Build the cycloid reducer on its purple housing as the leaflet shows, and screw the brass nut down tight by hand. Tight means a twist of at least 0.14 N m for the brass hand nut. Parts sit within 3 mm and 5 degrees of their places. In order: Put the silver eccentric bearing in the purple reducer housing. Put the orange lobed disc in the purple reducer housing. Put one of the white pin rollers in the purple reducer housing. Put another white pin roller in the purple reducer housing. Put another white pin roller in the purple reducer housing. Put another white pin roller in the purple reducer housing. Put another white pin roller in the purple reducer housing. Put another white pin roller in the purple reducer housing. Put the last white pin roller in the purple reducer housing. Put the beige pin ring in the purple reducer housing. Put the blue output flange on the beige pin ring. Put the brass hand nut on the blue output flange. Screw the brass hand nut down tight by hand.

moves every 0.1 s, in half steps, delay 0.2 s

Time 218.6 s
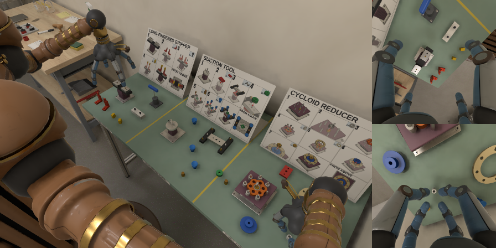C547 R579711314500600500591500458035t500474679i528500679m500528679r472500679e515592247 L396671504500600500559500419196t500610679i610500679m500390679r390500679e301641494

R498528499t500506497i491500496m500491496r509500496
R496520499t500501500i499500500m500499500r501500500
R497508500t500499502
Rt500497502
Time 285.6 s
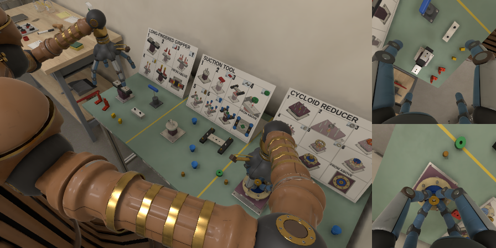C547 R557701358498600500589501546021t500480678i520499678m501520678r480500677e526586268 L396671504500600500559500419196t500610679i610500679m500390679r390500679e301641494

R498494499500594500500
R498494499501594498500i480503489m498480489e500502500
R498494499501592498500
R498494499500592500500e500504500
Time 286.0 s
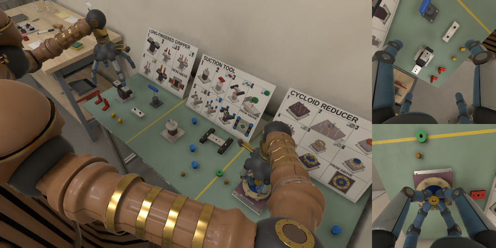C547 R557701358499600501597501476022t500479678i520499678m501520678r479500678e526587267 L396671504500600500559500419196t500610679i610500679m500390679r390500679e301641494

R500496497500592500500
R498496499500592500500e502506504
R497494498500592500500
R497496498500586500500e503502507
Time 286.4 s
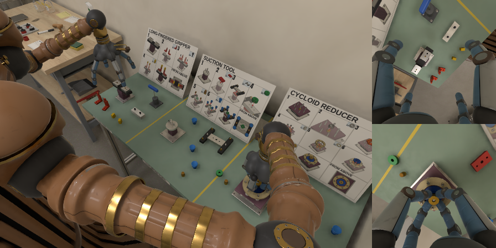C547 R557701358500600501558501418022t500479678i520500678m500520678r479500678e525588266 L396670504500600500559500419196t500610679i610500679m500390679r390500679e301641494

R498494499500552500500
R498494499500518500500
hold
hold
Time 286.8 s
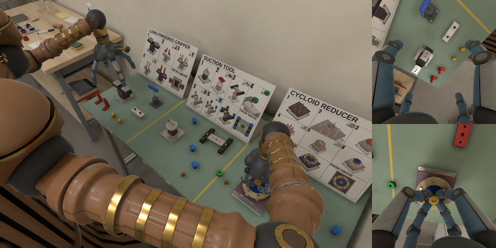C547 R557701358500600501519501402022t500479678i520500678m500520678r479500678e525588266 L396671504500600500559500419196t500610679i610500679m500390679r390500679e301641494

hold
hold
R498492499
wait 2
Rt500507497i490501495m500489495r510500495
R497490498t500499500i500500501m500499500r501500500
Ri501500500m500501500r499500500
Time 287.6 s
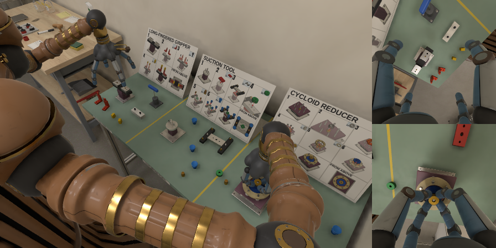C547 R557701358500600501520501402022t500479678i520500678m500521678r479500678e525588266 L396671504500600500559500419196t500610679i610500679m500390679r390500679e300641494

Rt500499499i501500499m500501499r499500499
Rt500499499i501500498m500502499r498500499
Rt500498499i502500499m500502499r498500499
Rt500498500m500502500r498500500
